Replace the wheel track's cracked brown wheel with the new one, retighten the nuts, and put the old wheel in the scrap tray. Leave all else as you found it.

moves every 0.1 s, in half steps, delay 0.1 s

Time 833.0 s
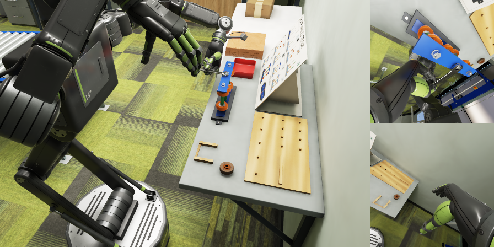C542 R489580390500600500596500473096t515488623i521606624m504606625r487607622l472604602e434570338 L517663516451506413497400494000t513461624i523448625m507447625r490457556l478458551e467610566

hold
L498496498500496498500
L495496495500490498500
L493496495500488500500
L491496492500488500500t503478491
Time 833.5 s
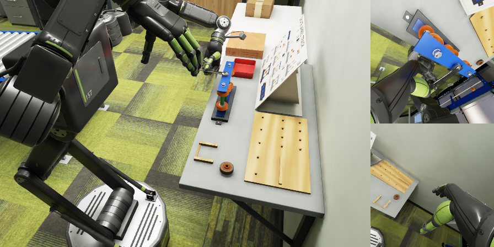C542 R489580390500600500596500473096t515488623i521606624m504606625r487607622l472604602e434570338 L517663516455507411497400494000t513461624i523448625m507447624r490457556l478458551e466610567

hold
hold
hold
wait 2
L496494497
hold
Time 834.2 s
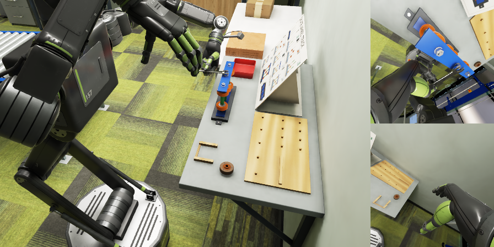C542 R489580390500600500596500473096t515488623i521606624m504606625r487607622l472604602e434570338 L516663515458507409497400494000t513461624i523448625m507447625r490457556l478458551e463610569

L496492499t504478491m498510495
L492494501
L488494500
L486494500
L486494500
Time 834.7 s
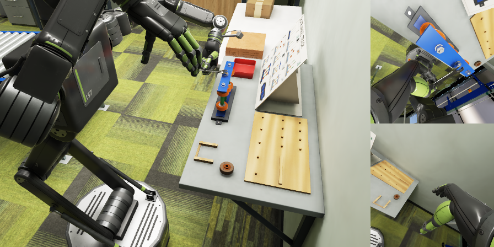C542 R489580390500600500596500473096t515488623i521606624m504606625r487607622l472604602e434570338 L515662515458507409497400494000t513461624i523448625m507447625r490457556l478458551e461610570

L486496500
L486496500t505477491i498511495
L486498500
L488498500
L490498500
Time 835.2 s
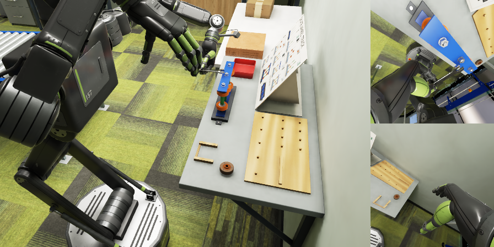C542 R489580390500600500596500473096t515488623i521606624m504606625r487607622l472604602e434570338 L512661515458507409497400494000t513461624i523448625m507447625r490457556l478458551e458610571

hold
L496496499
Lm498511494
hold
hold
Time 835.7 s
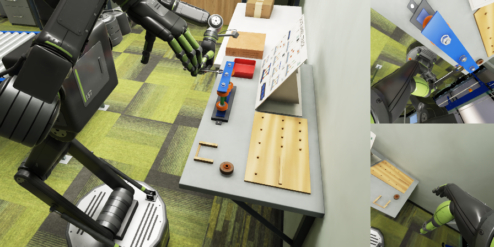C542 R489580390500600500596500473096t515488623i521606624m504606625r487607622l472604602e434570338 L511661515458507409497400494000t513461624i523448625m506447625r490457556l478458551e457610572

L497490508502480502500
L495486517501460504500
L496488524502452502500
L502496523500454502500
L509504520500460502500
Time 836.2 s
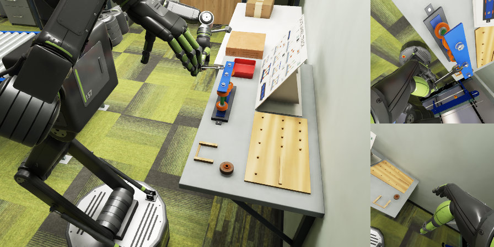C542 R489580390500600500596500473096t515488623i521606624m504606625r487607622l472604602e434570338 L512660519485507401501400493000t513461624i523448625m504447625r490457556l478458551e446612576

L514510516500468500500
L509508508
L502502500500494500500
hold
hold
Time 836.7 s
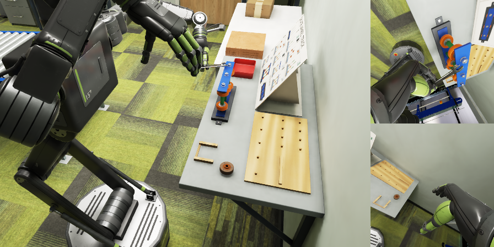C542 R489580390500600500596500473096t515488623i521606624m504606625r487607622l472604602e434570338 L515662522504507400503400494000t513461624i523448625m504447625r490457556l478458551e439613577

hold
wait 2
L498500500
L500504498501500496500
L502506498501500494500
L504502499
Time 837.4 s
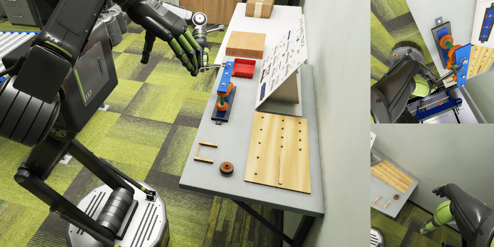C542 R489580390500600500596500473096t515488623i521606624m504606625r487607622l472604602e434570338 L515663522504507400501400493000t513461624i523448625m504447625r490457556l478458551e439613577

L504500499t505477490i497513494
L504498501
L506498503
hold
L504498501
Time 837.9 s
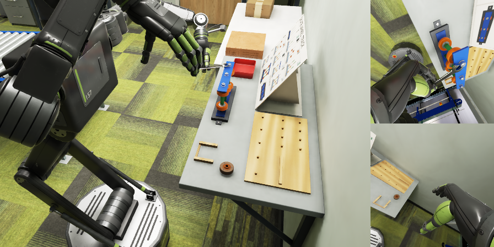C542 R489580390500600500596500473096t515488623i521606624m504606625r487607622l472604602e434570338 L517663522504507400500400493000t513461624i522448625m504447625r490457556l478458551e441613577

L504498501
L506496501
L498496500
hold
hold
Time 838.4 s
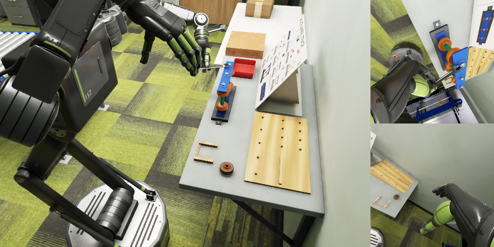C542 R488580390500600500596500473096t515488623i521606624m504606625r487607622l472604602e434570338 L517663523504507400500400493000t513461624i522448625m504447624r490457556l478458551e441613577

hold
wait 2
L498498498
L497498493
L495496493
L497496495500498500500
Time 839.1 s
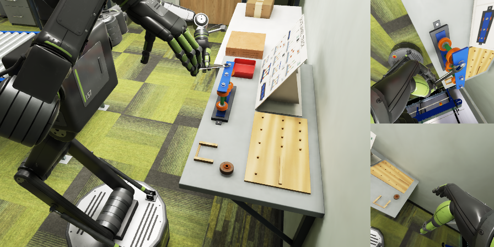C542 R489580390500600500596500473096t515488623i521606624m504606625r487607622l472604602e434570338 L517663522504507400500400493000t513461624i522448625m504447625r490457556l478458551e441613577

L500498498
L502498500
L504498501
L504498501
L504496501
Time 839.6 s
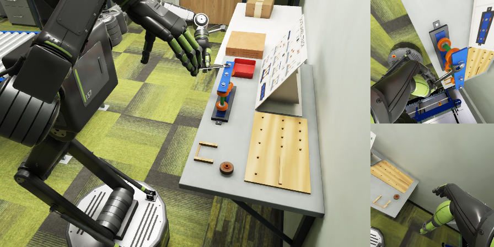C542 R489580390500600500596500473096t515488623i521606624m504606625r487607622l472604602e434570338 L518663522505507400501400493000t513461624i522448625m504447625r490457556l478458551e441613577

L502496500
L502496500
L502498502
L504498503500502500500
hold
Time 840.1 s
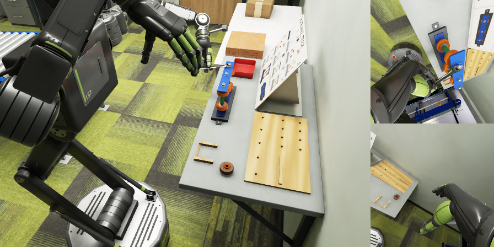C542 R489580390500600500596500473096t515488623i521606624m504606625r487607622l472604602e434570338 L519663523505507400501400493000t513461624i522448625m504447625r490457556l478458551e443613577

L502498498
hold
hold
hold
L496496501500502498500
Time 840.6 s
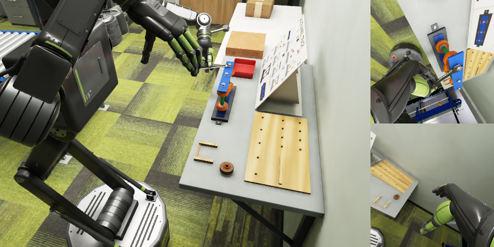C542 R489580390500600500596500473096t515488623i521606624m504606625r487607622l472604602e434570338 L520664523504507400501400493000t513461624i522448625m504447625r490457556l478458551e444613576

L498496502500504498500
L499496504500506500500
L499498506500510500500t504477490
L500498510500514500500
L500496510500516500500
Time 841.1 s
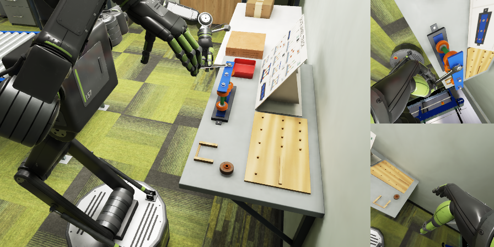C542 R489580390500600500596500473096t515488623i521606624m504606625r487607622l472604602e434570338 L520663524499507400500400493000t513461624i522448625m504447625r490457556l478458551e446612576

L500496510500516500500
L500498510500514500500
L500498510500514500500
L502496512500516500500
L502496512500516500500
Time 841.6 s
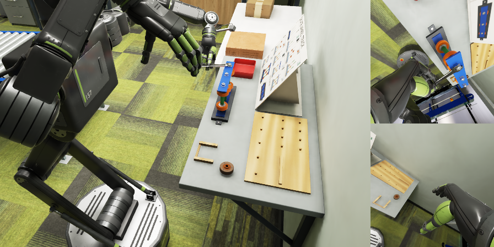C542 R489580390500600500596500473096t515488623i521606624m504606625r487607622l472604602e434570338 L520663527485507401499400493000t513461624i522448625m504447625r490457556l478458551e453612574

L502498512500514498500
L502498512500514498500
L502498511500516500500
L502498511500516500500
L502498511500514500500
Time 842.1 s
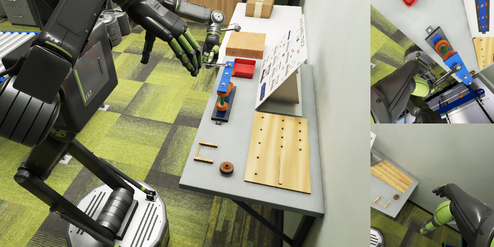C542 R489580390500600500596500473096t515488623i521606624m504606625r487607622l472604602e434570338 L520663530471506405498400494000t513461624i522448625m504447625r490457556l478458551e460611570

L502498511502510500500
L503498509502506498500
L501498508500504498500
L501498508500504500500
L501498506500506500500
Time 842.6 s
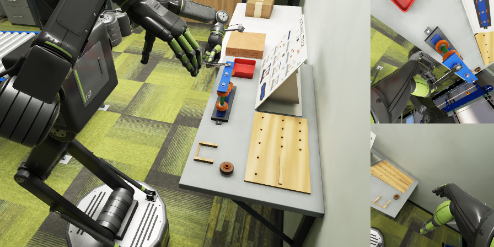C542 R489580390500600500596500473096t515488623i521606624m504606625r487607622l472604602e434570338 L521663532463507408497400494000t513461624i522448625m504447625r490457556l478458551e465611568

L501498506
L503498509500504500500
L503498509500504500500t503477490m501510495
L501498508500504500500
L501496508500504498500
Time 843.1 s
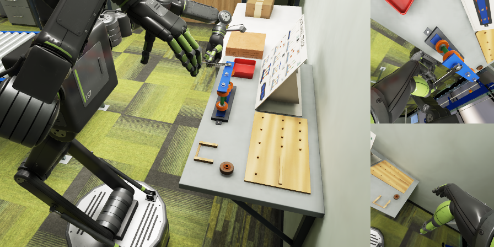C542 R489580390500600500596500473096t515488623i521606624m504606625r487607622l472604602e434570338 L521663532458506409497400494000t513461624i522448625m505447625r490457556l478458551e468611566

L503498509502504498500m500509496
L503498507502504500500
L503498507500504500500
L498498500500500500500
hold
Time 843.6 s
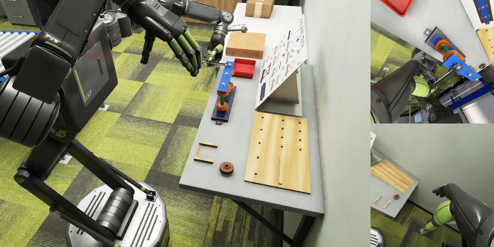C542 R489580390500600500596500473096t515488623i521606624m504606625r487607622l472604602e434570338 L521663533454507411497400494000t514461624i523448625m507447625r490457556l478458551e470612564

L498496500500498498500
hold
hold
hold
L497496495500496500500
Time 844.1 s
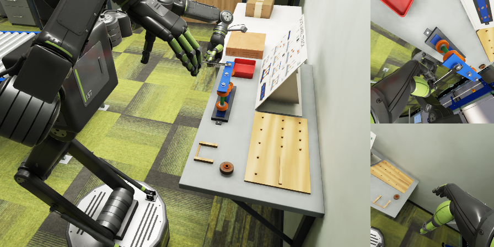C542 R489580390500600500596500473096t515488623i521606624m504606625r487607622l472604602e434570338 L521663533455507411497400493000t514461624i523448625m507447625r490457556l478458551e469611565

L493496493500490500500
L491496492498488500500
L491496492498490500500
L495496495500494500500
L496496497
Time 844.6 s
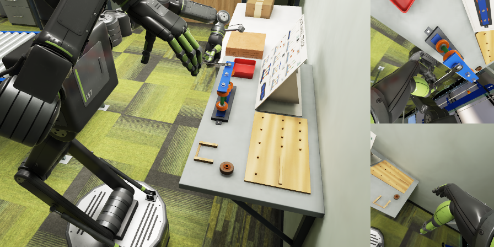C542 R489580390500600500596500473096t515488623i521606624m504606625r487607622l472604602e434570338 L520663532462506408497400494000t514461624i523448625m507447625r490457556l478458551e465611568

hold
hold
L498498500502500498500
L498496502507500497500
L496496501507500497500
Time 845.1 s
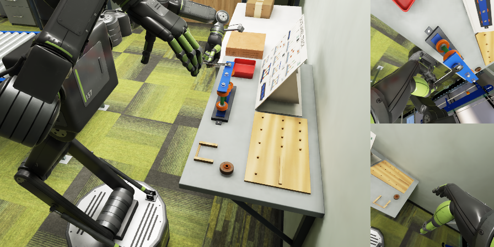C542 R489580390500600500596500473096t515488623i521606624m504606625r487607622l472604602e434570337 L520663532463507408497400493000t514461624i523448625m507447625r490457556l478458551e464611568

L494496501
L492496499
L492498499
L492498501
L492496501
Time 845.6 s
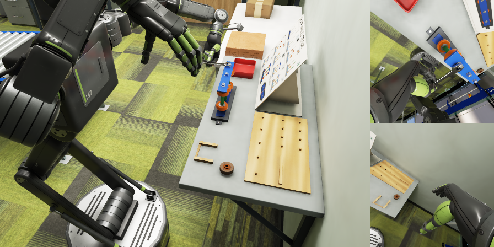C542 R489580390500600500596500473096t515488623i521606624m504606625r487607622l472604602e434570338 L519663532463510408496401490000t514461624i523448625m507447625r490457556l478458551e463611569

L490496498t504477490i498512495m498510495
L488498498
L488498498
L488496498
L490496498
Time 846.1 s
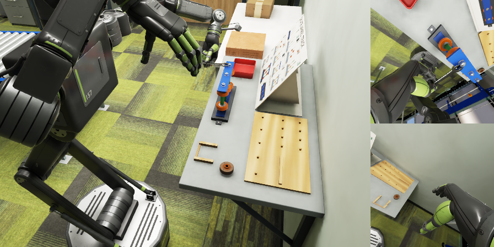C542 R489580390500600500596500473096t515488623i521606624m504606625r487607622l472604602e434570338 L517663532463510408496401490000t514461624i523448625m506447625r490457556l478458551e460611570

hold
hold
hold
L498472498
L503448496502504498500t504479491i497511495m500509495
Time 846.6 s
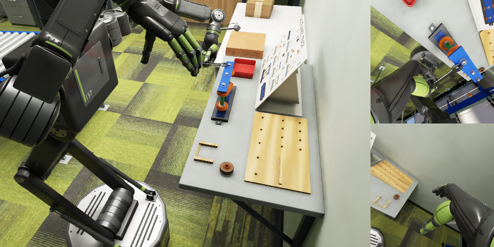C542 R489580390500600500596500473096t515488623i521606624m504606625r487607622l472604602e434570338 L516663532463510408496401490000t514461624i523447625m506447625r490457556l478458551e459611571

L517444495514516490500t504480492
L530454491524530480500t503481492
L540462488528538476500i499511495m498508496
L545464487531540475500
L545466487533542475500i498510495m499507496
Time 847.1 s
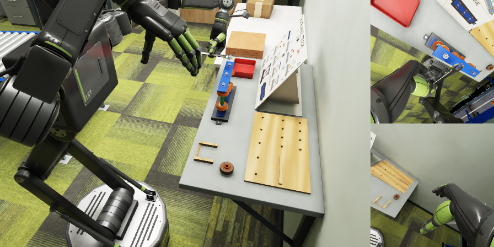C542 R489580390500600500596500473096t515488623i521606624m504606625r487607622l472604602e434570337 L523652531446532422479405476000t514461624i524448625m506447625r490457556l478458551e466607567

L543466487533542475500m500508496e545462461
L541470486529542472500i497509496
L541474486527542472500t503482493
L543482485521542471500
L547486485515544470500
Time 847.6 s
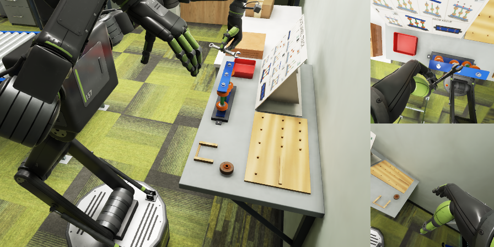C542 R489580390500600500596500473096t515488623i521606624m504606625r487607622l472604602e434570338 L535646530435564459445423467000t514461624i523447625m507447625r490457556l478458551e477599558

L547490487511546469500
L545492487511548469500
L543496487511548469500
L541498486511546467500
L538504488511544467500e500496500
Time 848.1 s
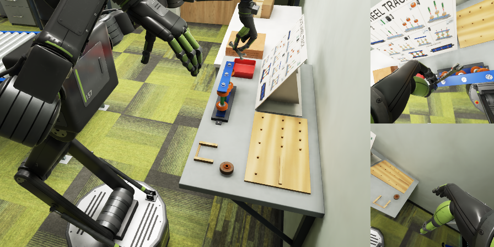C542 R489580390500600500596500473096t515488623i521606624m504606625r487607622l472604602e434570338 L549645528446584495417446491000t514461624i523447625m507447625r490457556l478458551e482597552

L534514489509542469500
L532534489507536473500
L528554492504526476500
L519566495501518480500
L511572496500512486500
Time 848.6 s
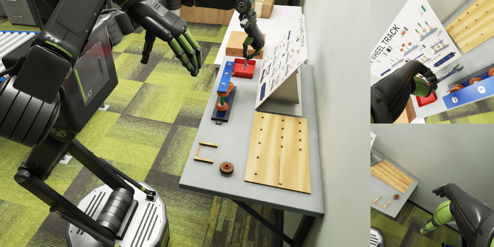C542 R489580390500600500596500473096t515488623i521606624m504606625r487607622l472604602e434570338 L559655526470594515407468517000t514461624i523447625m507447625r490457556l478458551e482599553

L503574496499506492500
L498574500
L496574499e507520495
L494574497e510516491
L494570497
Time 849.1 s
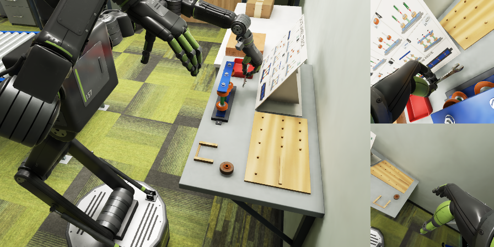C542 R489580390500600500596500473096t515488623i521606624m504606625r487607622l472604602e434570337 L561676526476596517406472522000t514461624i523447625m507447625r490457556l478458551e482606554

L496564499
L500554500
L500542498
L498522498
L498504500
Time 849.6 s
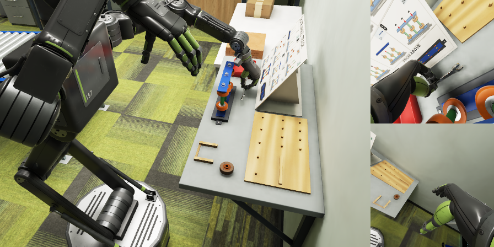C542 R489580390500600500596500473096t515488623i521606624m504606625r487607622l472604602e434570338 L561692526475596516406472521000t514461624i523447625m507447625r490457556l478458551e484612552

hold
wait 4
L498494498
Lt504482493i498509496m498509495
hold
hold
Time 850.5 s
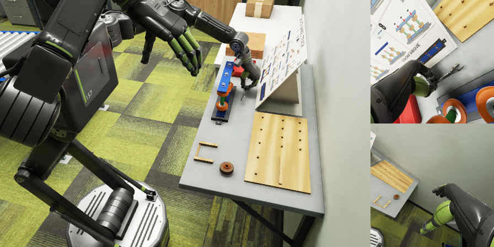C542 R489580390500600500596500473096t515488623i521606624m504606625r487607622l472604602e434570338 L561692526476596516406473521000t514461624i523447625m507447625r490457556l478458551e484612552

L498500500500500502500
L498506500499500504500
L498510498501500506500
L498510498501500506500
L498508498501500506500
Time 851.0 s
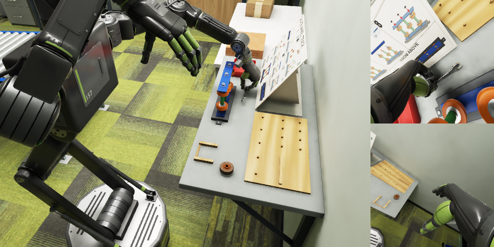C542 R489580390500600500596500473096t515488623i521606624m504606625r487607622l472604602e434570338 L561693526473595516407470521000t515461624i523447625m506447625r490457556l478458551e485613550

L498506500
L498504500
hold
hold
hold
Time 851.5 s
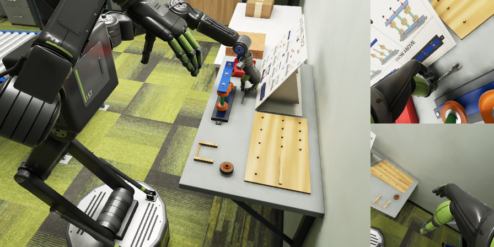C542 R489580390500600500596500473096t515488623i521606624m504606625r487607622l472604602e434570338 L561696526470594517408467521000t515461624i523447625m506447625r490457556l478458551e487614549

Lt502489496i499506498m500505497
Lt500498500i500501500m500501500
Lt500502500i500498500m500498500
Lt500503500i500497500m500497500
hold
hold
